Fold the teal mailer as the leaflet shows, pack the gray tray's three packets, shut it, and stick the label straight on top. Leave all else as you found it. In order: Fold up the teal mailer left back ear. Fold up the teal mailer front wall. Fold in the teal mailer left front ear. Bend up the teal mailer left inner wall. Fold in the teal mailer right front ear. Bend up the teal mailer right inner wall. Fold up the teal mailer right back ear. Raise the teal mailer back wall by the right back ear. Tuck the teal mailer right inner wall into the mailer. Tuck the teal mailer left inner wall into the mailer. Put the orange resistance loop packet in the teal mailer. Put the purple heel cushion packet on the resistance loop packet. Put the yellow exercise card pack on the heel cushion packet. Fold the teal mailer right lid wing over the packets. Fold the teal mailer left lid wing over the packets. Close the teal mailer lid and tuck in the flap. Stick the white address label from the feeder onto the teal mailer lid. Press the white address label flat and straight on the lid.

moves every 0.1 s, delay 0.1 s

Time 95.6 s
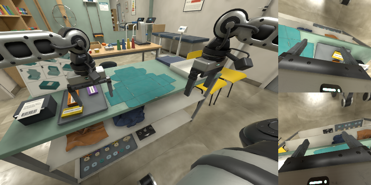C539 R565557324500600500411500454110e621517281 L462566320500600500412500453110e416512264 E472539

hold
R500497500 L500497500
R500490500e500491500 L500490500e500491500
R500482500e500482500 L500482500e500482500
R500477500e500479500 L500477500e500478500
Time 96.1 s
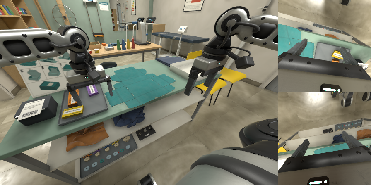C539 R565556324500600500411500454110e621517281 L462565320500600500412500453110e416511264 E472539

R500478500e500481501 L500478500e500479500
R500481500e500479500 L500481500e500480500
R500488500e500481498 L500488500e499485500
hold
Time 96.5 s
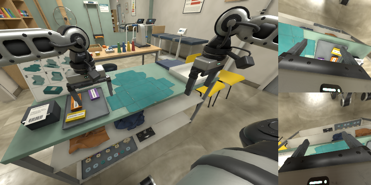C539 R565557324500600500411500454110e621517281 L462566320500600500412500453110e416512264 E472539

hold
hold
L500499500
hold
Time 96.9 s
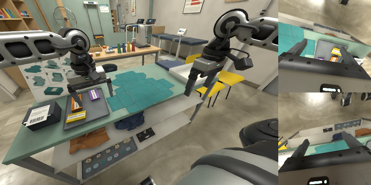C539 R565557324500600500411500454110e621517281 L462566320500600500412500453110e416512264 E472539

R495500500499502503460 L501500499500497497460
R485501500497506510460 L504500498500491489460
R472501500495511518460 L507499496499484480460
R460499500491516525500 L509496495498476472460
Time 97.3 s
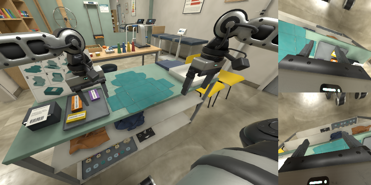C539 R558558324485599497409485462099e621518281 L463566319516599500420513442065e411515262 E472539

R454495500488520529460 L510493495496471467460
R454491502486522529460 L509490496494469465466
R456487502484523528460 L507486497491469465500
R458484503482524528470 L504484498489470466500e474524470
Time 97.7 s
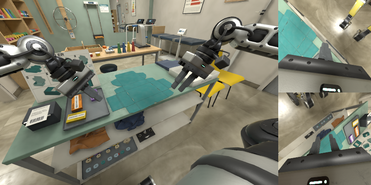C539 R539554325444582489418443498019e621519281 L467562317560579510468536412000e397527251 E472539

R462481505481524526500 L501483500487471467500e478522471
R466480507479523524500 L498481502485471467500e482523471
R469480509477523524500 L495481504483471466500e484522470
R472480511476523523500 L492481504481472467500e487518472
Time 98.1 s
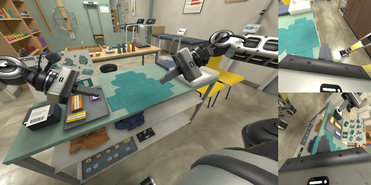C539 R523547328415552494451425544000e622520280 L466554318584546529524516404000e388537238 E472539

R475482512475522521500 L488482505480474467500e489515473
R478483514473521520500 L485481506479475467500
R480485516472520520500 L481483506478475467500
R482488518472519519500 L478485507478475467500
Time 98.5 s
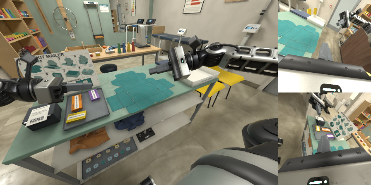C539 R513539334403523509493442581000e621522282 L460546320583517553555466424000e384541226 E472539

R484491519470518518500 L475488507477476467500
R485494519469517517500 L473491507477477467500
R486497520469517516500 L470494507477477467500
R487500520468516515500 L468497506476477467500
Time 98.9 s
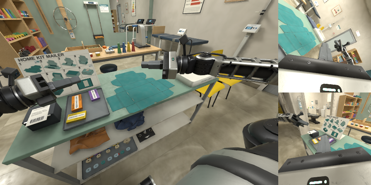C539 R507536343404506528527487595000e619527288 L448542323564503577546418465000e381540216 E472539

R488504520467516513500 L467501504477477467500
R488508519467515511500 L466505503478477468500
R488512517467515510500 L466509501477477468500
R490516517466515509500 L466512499477477468500
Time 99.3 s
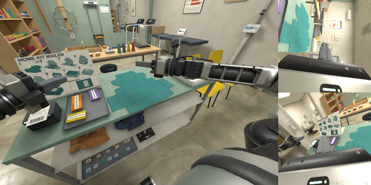C539 R501539351412508547546540580000e615533295 L433543325536508593504400508000e380533210 E472539

R491519515465516507500e487509520 L467516496477476468500
R492523512465516504500e484505521 L468520493477475468500
R493527509465517502500 L470523490477474469500
R495530506465518500500 L473526487476474470500
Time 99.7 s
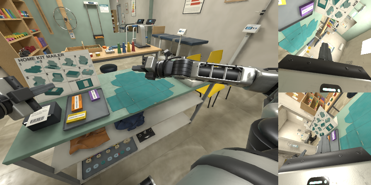C539 R498549356424530557555576535000e609537304 L419552322509531595450419531000e380527207 E472539

R498531501465518497500 L476527484476473471500
R501532497465518494500 L480529480476472471500
R503532493466519492500 L484529476476471473500
R505530489468520489500 L487528473474470475500
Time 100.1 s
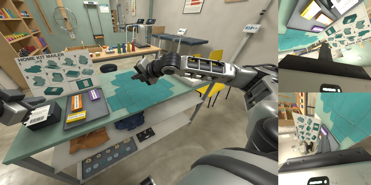C539 R498563355442564551562575477000e599539313 L410564313493563577411461523000e380525207 E472539

R509528485469520486500 L491526470473469476500e502490512
R512526482470520484500 L496524467472469478500
R515522480471520482500 L499521466471469481500
R517517478472520480500 L502517465469469483500
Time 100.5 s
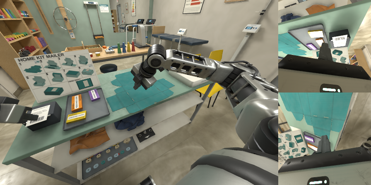C539 R502575348473592528560539430000e587540321 L407575299490592539401495486000e381522213 E472539

R517512479475518481500 L505512467471472485500
R515508483480514484500 L505507474476478489500
R510504488487509489500 L504503483483486494500e503495512
R505502495494504495500 L502501492492494497500
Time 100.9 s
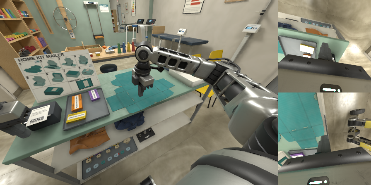C539 R508578340499600501548502412000e578539325 L409578288499600502411500455000e382520220 E472539

hold
R500500500 L500500500499500500500
hold
hold
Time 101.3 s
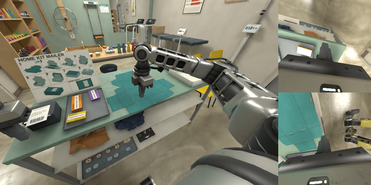C539 R509578339500600500547500412000e578539325 L409578287500600499412500453000e383520220 E472539

B499500498
B497500492
L500500500 B493500482
B489500471
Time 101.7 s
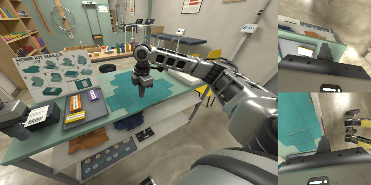C539 R509578339500600500547500412000e578539325 L409578287500600499411500453000e383520220 E472539

R502500500 L501500500 B485501461
R502500500500501500500 B482501452
B479501444
L501500501 B476501437
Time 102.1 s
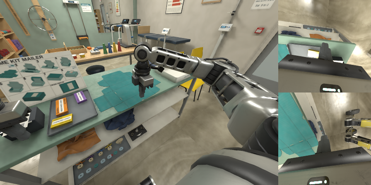C539 R509578340500600500546500411000e578539325 L409578287500600499411500454000e383520221 E472539

B474502431
B473502426
B472502423
R501500500 B471502422
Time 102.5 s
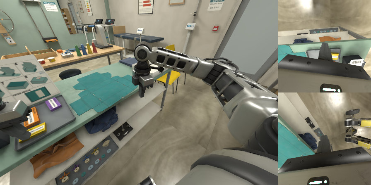C539 R509578340500600500546500411000e578539325 L410578288500600499411500454000e383520221 E472539

B470502422
B471502423
B472502426
B474502430
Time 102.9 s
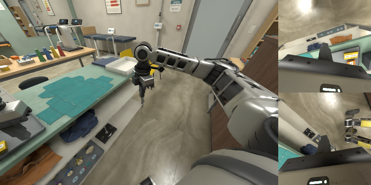C539 R509578340499600500546500411000e578539325 L410578288500600499411500453000e383520221 E472539

B476502436
R499500500 B479501443
L499500500 B482501451
B485500460
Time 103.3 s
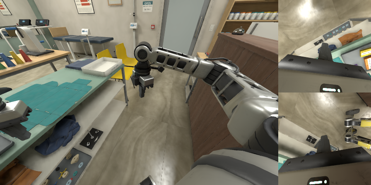C539 R509578340499600500546500411000e578539325 L409578288500600499411500454000e382520221 E472539

R499500500 B489500470
L499500499 B493500481
B497500492
R498500500 B503500497
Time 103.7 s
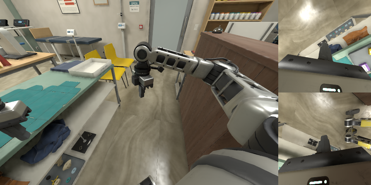C539 R509578340500600500546500411000e578539325 L409578287500600500412500453000e382520221 E472539

R499500500 B511500497
B520500493
B530500489
B538500486
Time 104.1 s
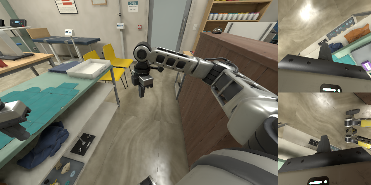C539 R509578340500600500546500411000e578539325 L409578287500600500411500453000e382520221 E472539

L500501501500500500500 B545499484
B551499482
L500500500 B557499480
B562499478
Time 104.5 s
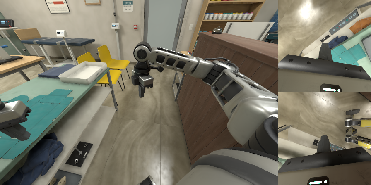C539 R509578340500600500546500411000e578539325 L409578287500600500411500453000e382520220 E472539

B566498477
B568498476
B569499476
B569499476
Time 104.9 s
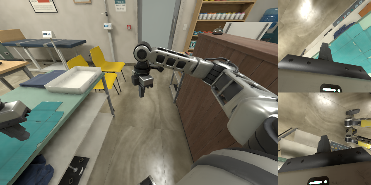C539 R509578339500600500546500411000e578539325 L409578287500600500411500454000e382520220 E472539

R500500500 B567498476
B564498477
R501500500 B561499478
L500500500 B556499480
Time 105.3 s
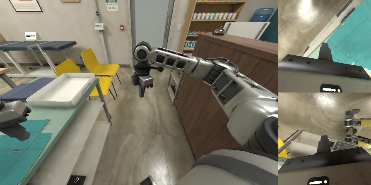C539 R509578340500600500546500411000e578539325 L409578287500600500411500454000e382520220 E472539

B550499482
B543499485
B535500488
B527500490
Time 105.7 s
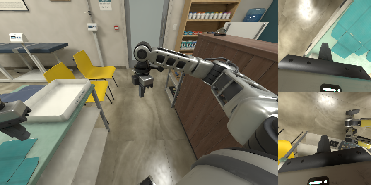C539 R509578339500600500546500411000e578539325 L409578287500600500411500454000e383520220 E472539

B518500493
B509500497
B503500502
B501500509
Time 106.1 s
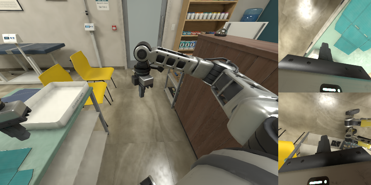C539 R509578340500600500546500411000e578539325 L409578287500600500411500453000e383520220 E472539

B502500518
R499500500 B504500527
R498500500500499500500 L499500499 B506500535
B508500543
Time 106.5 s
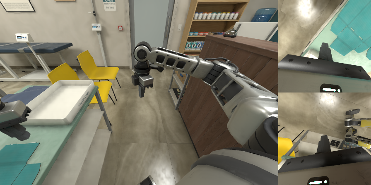C539 R509578340500600500547500412000e577539325 L409578287500600500411500453000e382520220 E472539

B509500551
B509501557
L500500499 B510501563
B510501569
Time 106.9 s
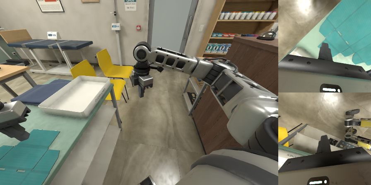C539 R508578340500600500547500412000e577539325 L409578287500600500411500453000e382520220 E472539

R499500500 B511501573
B512501576
B512501579
B512501581
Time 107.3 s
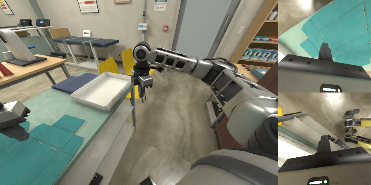C539 R508578339500600500547500412000e577539325 L409578287500600500411500453000e382520220 E472539

B513501581
L499500500500499500500 B513500581
B512500580
B511501577
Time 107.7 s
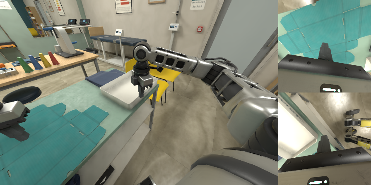C539 R508578339500600500547500412000e577539325 L409578287500600500412500453000e382520220 E472539

B511501573
B511501569
L501500500 B510501564
B509501558
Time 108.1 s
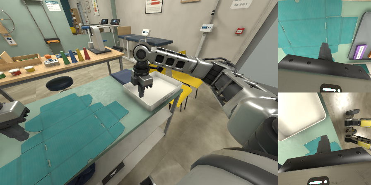C539 R508578339500600500547500412000e577539325 L409578287500600500412500453000e382520220 E472539

B508500551
R501500500 B507500544
L501500501 B506500536
L500500501500501500500 B504500527
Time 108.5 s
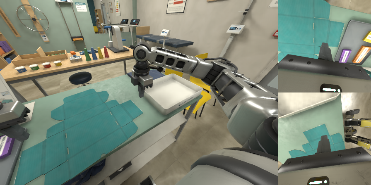C539 R508578340500600500547500412000e577539325 L409578287500600500412500453000e382520220 E472539

B503500518
R501500500 L501500500 B501500510
R501500500
hold
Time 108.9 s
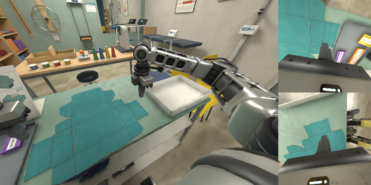C539 R509578340500600500547500412000e578539325 L409578287500600500411500454000e382520220 E472539

hold
hold
E502500
E519501
E548503
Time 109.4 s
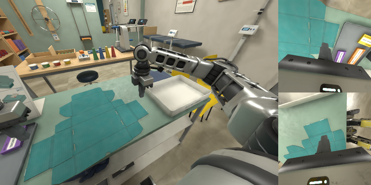C539 R509578339500600500546500411000e578539325 L410578288500600500411500454000e382520221 E472539

E578504
E594505
E590505
E564503
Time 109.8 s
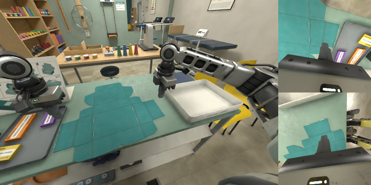C540 R544578332500600500516500401000e605539297 L433578314500600500401500484000e387520260 E490540

hold
hold
hold
hold
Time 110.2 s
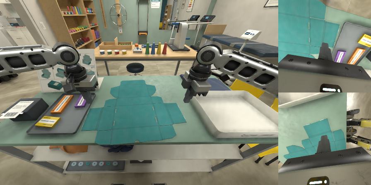C541 R561578324500600500500500400000e615539279 L449578325500600500400500501000e394520279 E500540

hold
hold
R481510509500498500500 L512513502500498500500
R463521517500496500500 L524526504500495500500
R458529519499495499500 L525534506500495500500
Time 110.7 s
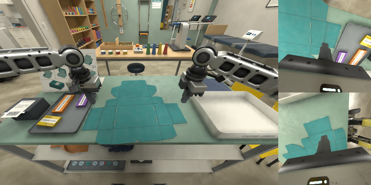C541 R554582328500600500502500400000e609541284 L454583326500600500400500498000e397521283 E500540

R462532517500496500500 L520535504500496500500
R473540512 L513538502500497500500
R485545507501499500500 L507538501e508512508
R494530503 L503523501e504507504
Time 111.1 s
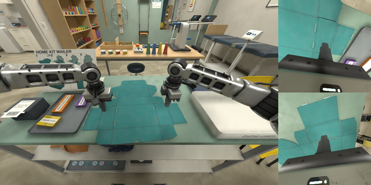C541 R542599334500600500506500400000e599549290 L460600327500600499400500493000e402527288 E500540

L501507500
R500500500
hold
R500503500 L500502500
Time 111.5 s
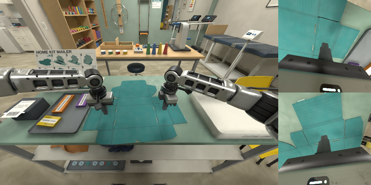C541 R541602334500600500507500400000e599550290 L461602327500600500400500493000e403529289 E500540

R499518500 L499517500
R499532499 L499532500
R500529500 L500530500
R500517500 L500518500
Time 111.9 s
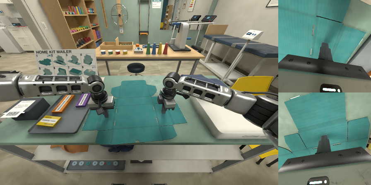C541 R541612334500600500506500400000e598554289 L460612327500600500400500493000e404533290 E500540

R500507500 L500507500
R500507499
hold
hold
R504506501499501500500 L503505504500501500500
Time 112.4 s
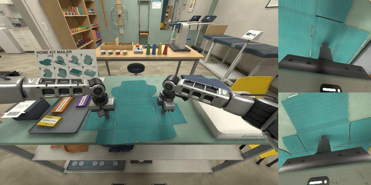C541 R541612334500600501506501400000e598555290 L461612328500600500400500493000e404534290 E500540

R508505503499502500500 L507504509500502500500
R514505507499503500500 L513504517500503500500
R518505509499504500500 L516504521500504500500
R520505509500505499500 L518504522500505499500
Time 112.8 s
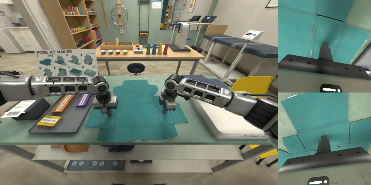C541 R545612336499600500503500400000e600554289 L465612333499600500400499497000e410535294 E500540

R519505509500505499500 L517504521500505499500e522502513
R517505508499504499500e505497498 L514504518500503500500
R514505506e504495499 L511504513500502500500
R509505503500502499500e503498498 L506504507
